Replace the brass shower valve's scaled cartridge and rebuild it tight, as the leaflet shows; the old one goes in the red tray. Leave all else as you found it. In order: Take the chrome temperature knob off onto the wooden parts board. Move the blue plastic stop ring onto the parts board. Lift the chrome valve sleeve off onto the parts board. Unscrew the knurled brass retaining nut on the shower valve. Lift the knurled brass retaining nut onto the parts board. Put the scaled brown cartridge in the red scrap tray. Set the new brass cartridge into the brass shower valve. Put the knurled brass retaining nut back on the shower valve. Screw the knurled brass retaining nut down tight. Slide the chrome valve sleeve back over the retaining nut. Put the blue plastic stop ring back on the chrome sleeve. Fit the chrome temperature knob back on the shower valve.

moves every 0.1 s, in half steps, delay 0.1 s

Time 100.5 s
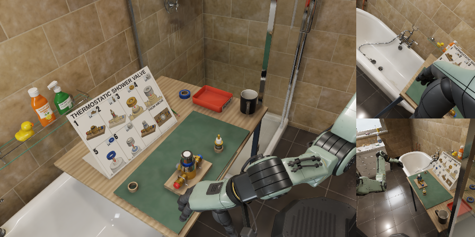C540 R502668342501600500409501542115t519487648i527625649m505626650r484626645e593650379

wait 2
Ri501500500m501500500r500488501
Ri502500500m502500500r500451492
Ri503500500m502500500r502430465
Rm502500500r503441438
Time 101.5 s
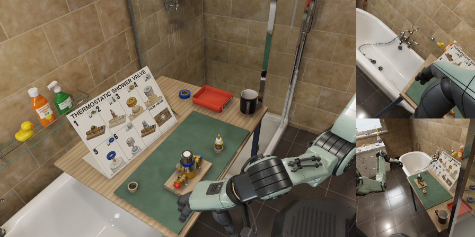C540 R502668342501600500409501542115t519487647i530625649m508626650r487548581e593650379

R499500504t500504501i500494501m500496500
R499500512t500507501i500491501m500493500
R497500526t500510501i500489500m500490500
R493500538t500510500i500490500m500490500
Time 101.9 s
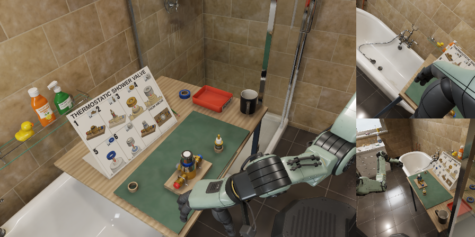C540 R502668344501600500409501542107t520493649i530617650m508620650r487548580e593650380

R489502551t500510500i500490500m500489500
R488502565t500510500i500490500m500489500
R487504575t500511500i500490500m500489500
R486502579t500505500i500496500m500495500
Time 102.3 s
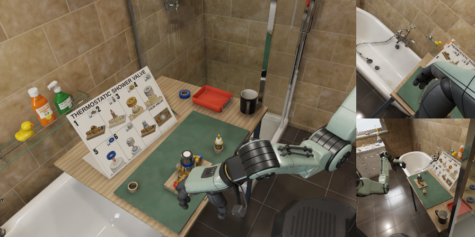C540 R499669356501600500409501542080t520505649i530603650m508606650r487548580e593653386

R486504579t500504500i500497500m500495500
R486502577t500504500m500496500
R486502577t500499500i501500500m501500500
R484502577t500507500i500496500m500497500r500500499
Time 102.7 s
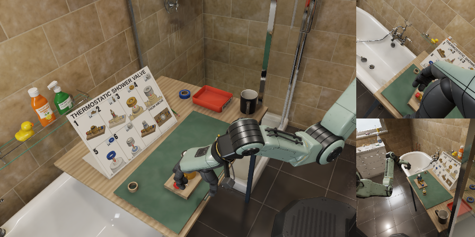C540 R497669374501600500409501541069t520512649i530599650m508600650r487548580e593656395

R484502577t500501500i500499500m500499500r500500501
R486504577t500505500i500498500m500497500r500501500
R488504578t500499500i500501500m500500499r500500501
R486502579i500501500m500501500
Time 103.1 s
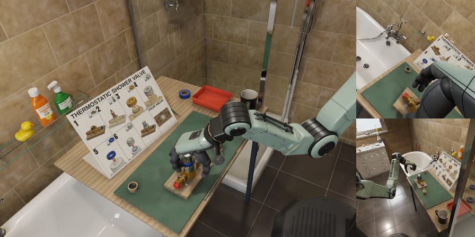C540 R493670391501600500409501541064t520515649i531597650m508598650r487549580e593658403

R486500577m500501500
R487502573
R491502562
R492502550
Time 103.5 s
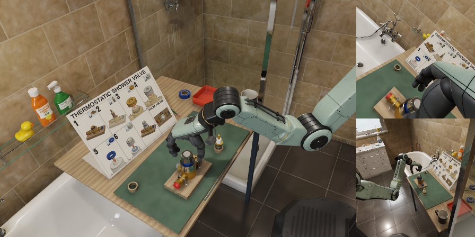C540 R491670408501600500409501542066t520514649i531598650m508599650r487548580e592659411

R494502534
R498500520
R500500508
R499500502
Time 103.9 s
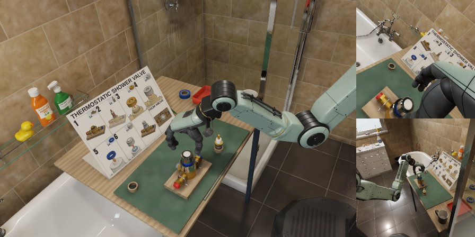C540 R490671414501600500409501542066t520514649i531598650m508599650r487548580e592659414

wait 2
R500504500
R502510501
R502518501
R502524501
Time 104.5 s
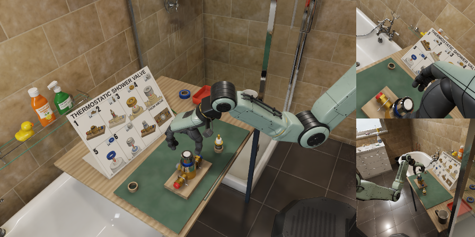C540 R490672414501600500409501542066t520514649i531598650m508599650r487548580e592660414

R502530501
R502532501
R502530501
R502526501
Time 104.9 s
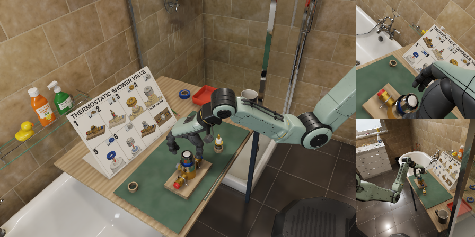C540 R490678414501600500409501542066t520514649i531598650m508599650r487548580e595661415

R500516500
R500508500
R500504500
hold
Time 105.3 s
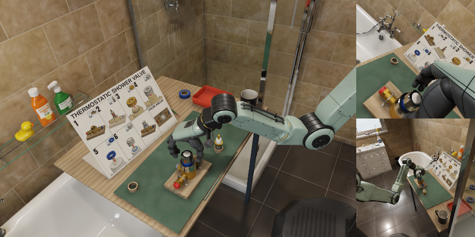C540 R490682414501600500409501542066t520514649i531598650m508599650r487548580e597662415

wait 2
Rt500504500i500497500m500497500
Rt500505500i500495500m500495500
Rm500495500
Rt500504500i500495500m500495500
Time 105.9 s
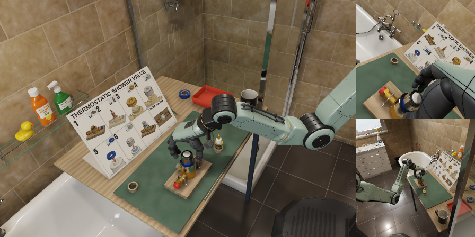C540 R490682414501600500409501542059t520517649i530595650m508595650r487548580e597663415

Rt500504500i500495500m500495500
Ri500495500m500495500
Rt499504500i500495500m500495500
Rt499504500i500495500m500495500
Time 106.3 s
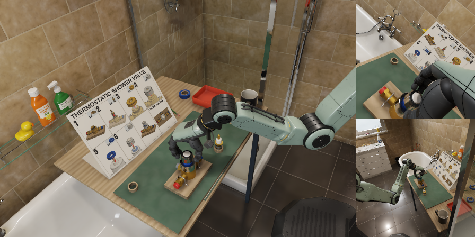C540 R490682414501600500409501542049t520521649i530589650m508589650r487548580e597663415

Rt500504500i500494500m500495500
Rt500505500i500494500m500495500
Rt500505500i500494500m500495500
Rt500505500i500499500m500499500
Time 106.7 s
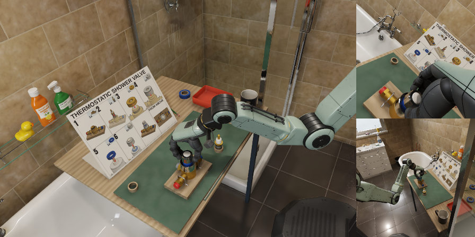C540 R490682415501600500409501542038t519526649i531583650m508584650r487548580e597663415

Rt500503499i500497499m500499499r500500499
Rt501510497i499494498m500495498r500500497
Rt501517496i499490497m500491497r500500496
Rt501519495i499489497m500490497r500500496
Rr500500496
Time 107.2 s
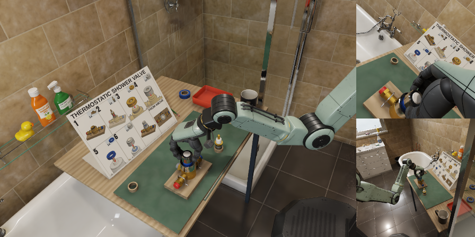C540 R490682415501600500409501542034t520529648i531581650m508582649r487548577e597663415

Rt502518496r500500497
Rr500500497
Rr500501497
hold
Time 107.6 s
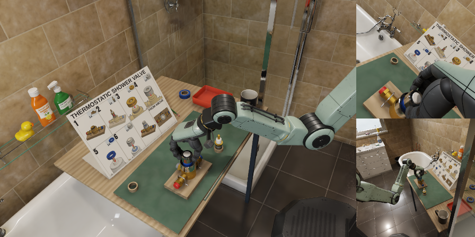C540 R490682415501600500409501542034t520529648i531581650m508582649r487548573e597663415

Rr500501497
hold
Rr500501497
hold
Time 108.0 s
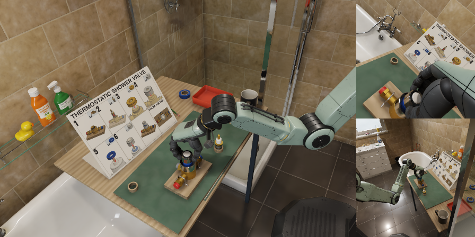C540 R490682415501600500409501542034t520529648i531581650m508582649r487550570e597663415

R502498499
Rr499502499
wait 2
R501496498
hold
R502494499
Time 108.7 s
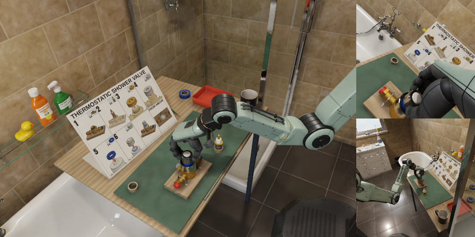C540 R490682415501600500409501542034t520529648i531581650m509582650r486552567e597663415

R502492499
R501490498
R501488498
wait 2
R502496501
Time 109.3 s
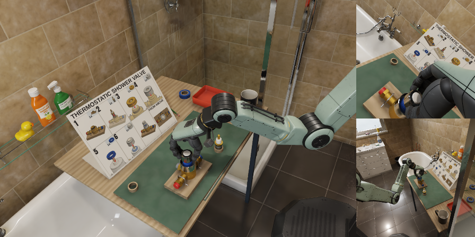C540 R490681414501600500409501542034t520529648i531581650m509582650r486552567e596662415

hold
hold
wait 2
R500496500
R500492500
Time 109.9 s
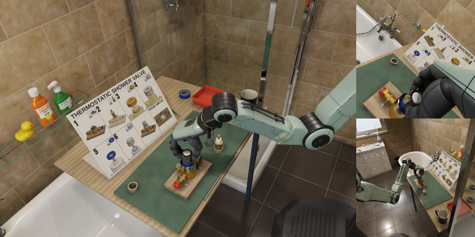C540 R490681414501600500409501542034t520529648i531581650m509582650r486552567e596662415

R500490500
R500490500
R500488500
R500488500
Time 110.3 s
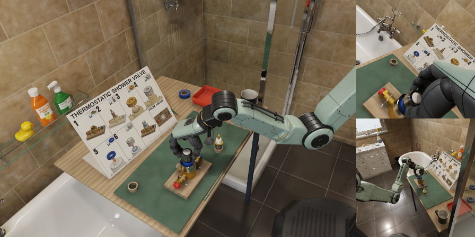C540 R490679414501600500409501542033t520529648i531581650m508582650r486552567e596662415

R500490500
R500490500
R500490500
R500490500
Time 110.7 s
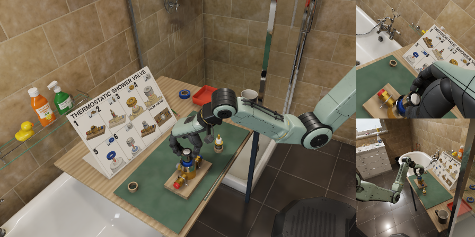C540 R490677414501600500409501542033t520529648i531581650m508582650r486552567e595661415

R500490500
R500490500
R502490501
R502490501
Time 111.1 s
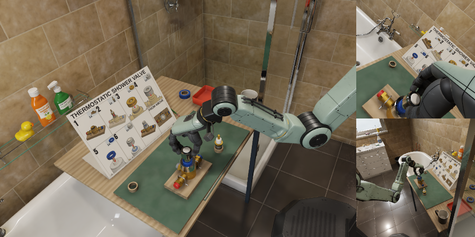C540 R490675414501600500409501542033t520529648i531581650m508582650r486552567e594661415

R500494500
hold
hold
hold
R497498495
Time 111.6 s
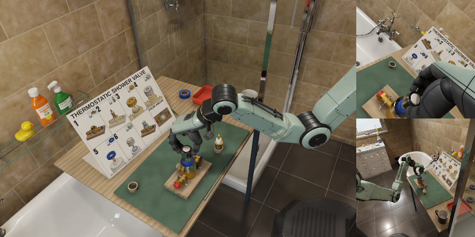C540 R490674414501600500409501542033t520529648i531581650m508582650r486552567e593660415

R491498487
R484500475
R477498464
R470498452
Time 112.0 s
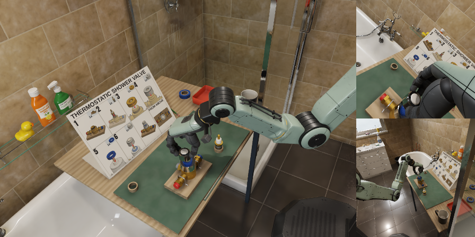C540 R488674410501600500409501542033t520529648i531581650m508582650r486552567e592659413

R463498441
R459500438
R460504436
R462514437
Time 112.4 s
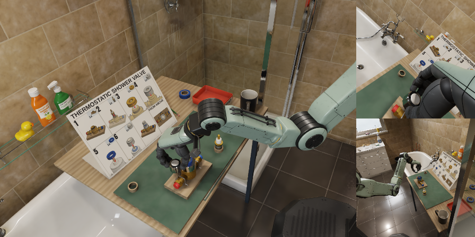C540 R479674398501600500409501542033t520529648i531581650m508582650r486552567e585654407

R465526442
R470542452
R478556462
R486568475
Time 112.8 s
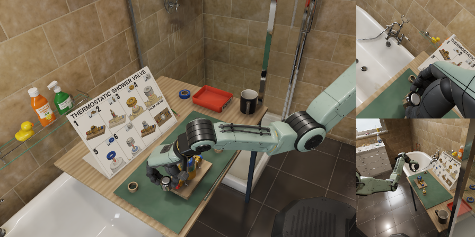C540 R472682386502600500409501542033t520529648i531581650m508582650r486552567e580648401

R493574490
R499572498
R502566501
R501556502
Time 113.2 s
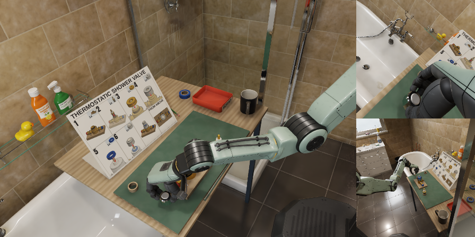C540 R470697383502600500409501542033t520529648i531581650m508582650r486552567e581648400

R501544502
R501528502
R501514502
Rt503518496i498490498
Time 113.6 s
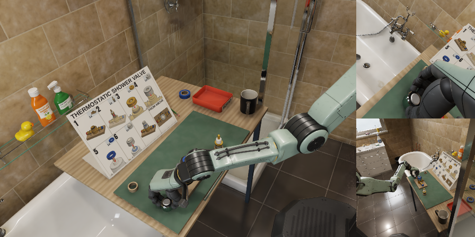C540 R470706383501600500409501542033t520529648i531581650m508582650r486552567e582649400

R500500500
hold
hold
hold
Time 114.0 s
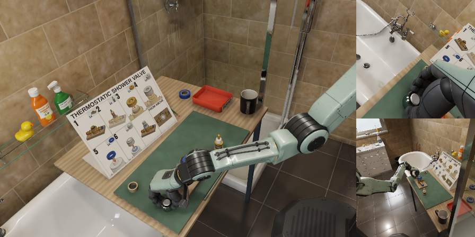C540 R470706383501600500409501542033t521529648i531581650m508582649r486552567e582649400

R500502500
hold
R500504500
R500506500
R500500500
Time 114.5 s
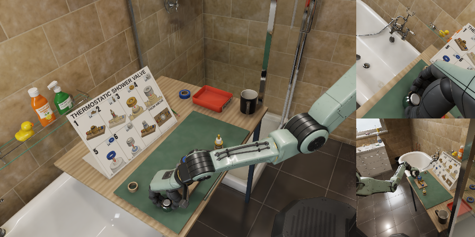C540 R470706383500600500409500542033t521529649i531581650m508581649r486552567e582649400

hold
hold
hold
Rt500519495
hold
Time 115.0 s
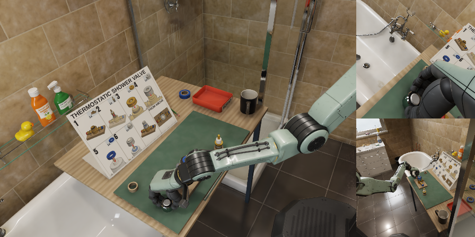C540 R470706383501600500409501542033t521529649i531581650m508581649r486552567e582650400

Rt500516497i498491498m500493498
Rt501507499i499496499m500497499
Rt501500500i500501500m500500499
Rt501500500m500501500
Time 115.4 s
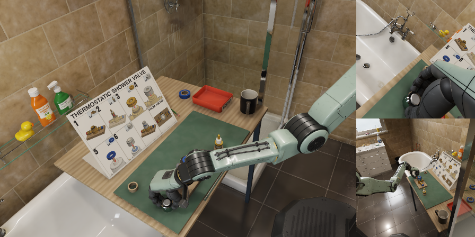C540 R470706383501600500409501542036t520527649i531582650m508582649r486552567e582649400

Rt501500500i500501500
Rt500499500i500501500m500501500
Rt500498500i500502500m500502500
Rt500494500i500507500m500506500r500499502
Rt500495500r500499506
Rt499498500i500504500r500499506
Rt499501500r500499506
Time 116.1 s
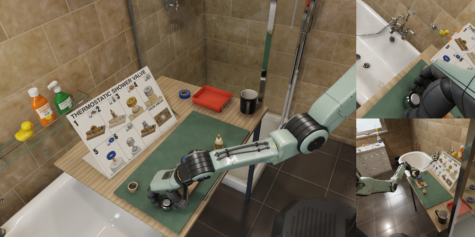C540 R470706383501600500409501542048t520522649i531589650m508589649r486551571e582649400

Rr501499506
Rr501498505
Rr500498504
Rr500499502
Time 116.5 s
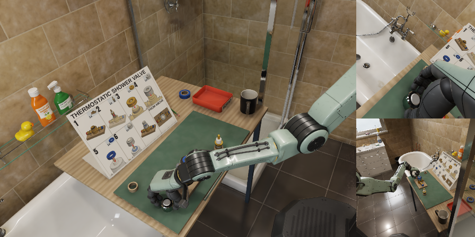C540 R470706383501600500409501542047t520523649i531589650m508589649r487549578e582649400

hold
R502494501
R502486501
R500472500
R500458500
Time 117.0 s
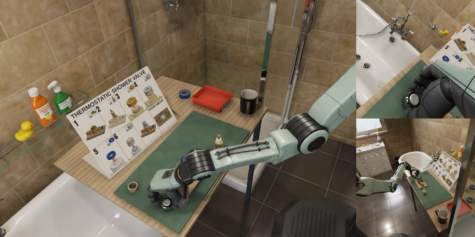C540 R470705383501600500409501542047t520523649i531589650m508589649r487549579e582650400

R500442500
R500430500500500500500
R504424507
R510424517502500501500
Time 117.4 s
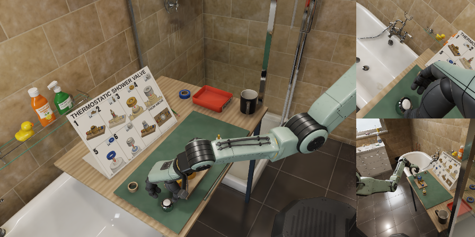C540 R470693383500600500409500542047t520523649i531589650m508589649r487549579e582649400

R520438533
R531454551
R540474564500500500500
R543490568
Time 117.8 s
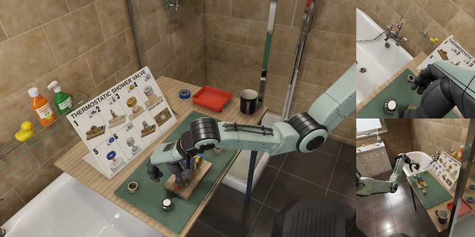C540 R474679390499600500409499542047t520523649i531589650m508589649r487549579e583651403

R542500570
R540502570
R539510565502500501500
R537520559
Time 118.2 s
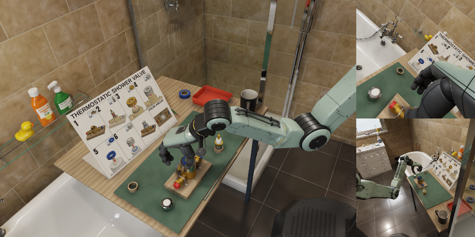C540 R484677405499600500409499541047t520523649i531589650m508589649r487549579e591658410

R528530541
R516534523
R507530510
R501518502
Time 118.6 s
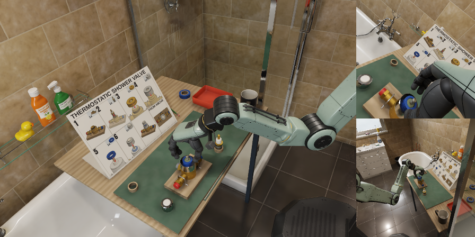C540 R490683414498600501409498541047t520523649i531589650m508589649r487549579e599664415

R500508500
hold
R502500501
hold
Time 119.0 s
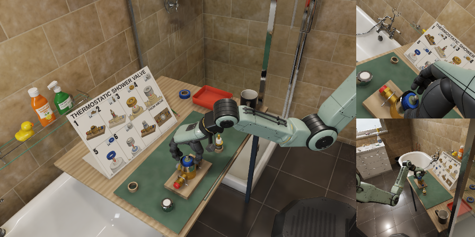C540 R490685415498600501409498541047t520523649i531589650m508589649r487549579e600664415

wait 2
R498502499
R498504499
R498504499
R498504499
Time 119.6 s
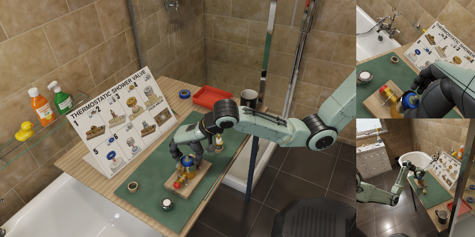C540 R490686415498600501409498542047t520523649i531589650m508589649r487549579e600664415

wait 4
R499502502
hold
hold
Ri500497500m500499501
Ri500494500m500496501
Rm500495500
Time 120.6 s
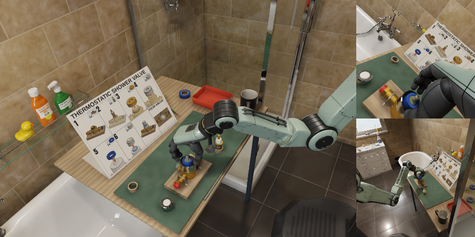C540 R490687415498600501409498541047t520523649i531589650m508589650r487549579e600664415

Ri500494500m500494500
Ri500494500m500494500
Ri500494500m500499500
Ri500493500m500500499
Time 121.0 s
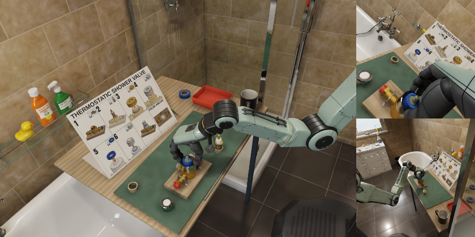C540 R490686415498600501409498542042t520522649i531582650m508584651r487549579e600664415

Ri499493500
Ri499492499
Rt500506499i499494498m500497499
Rt501517497i498489497m499492498r500500498
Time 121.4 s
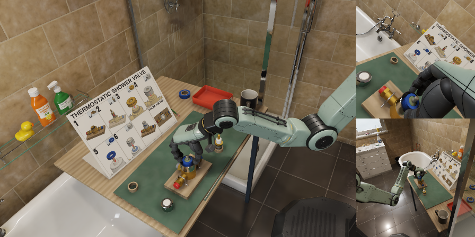C540 R490686415498600501409497542040t520522649i531578651m508584650r487549579e600664415

Rt502526494i498485495m499488496r500500496
Rt502527493i497483494m499488496
Rr500500496
Ri497482494m500495498r500500497
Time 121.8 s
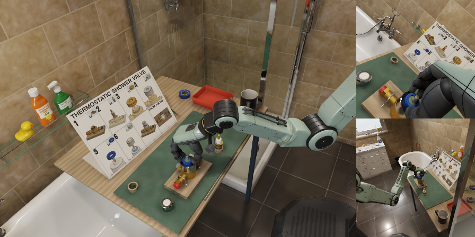C540 R490686415498600501409497542030t520528648i532579651m507575647r487549576e600664415

Rr500500497
Rr500501497
hold
Rr500501497
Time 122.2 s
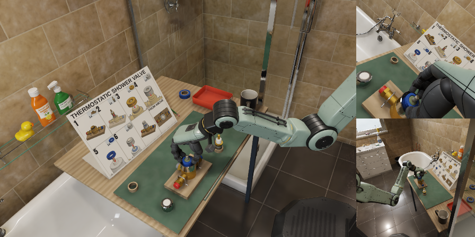C540 R490686415498600501409498542029t520529648i531579651m507575647r487549572e600664415

hold
Rr500501497
R501502498
R501500498
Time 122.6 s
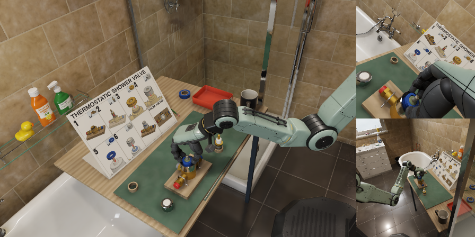C540 R490686415498600501409498542029t520529648i531579651m507575647r487550569e600664415

hold
R502498499
R502496499
R501494498
R501492498
R500490500
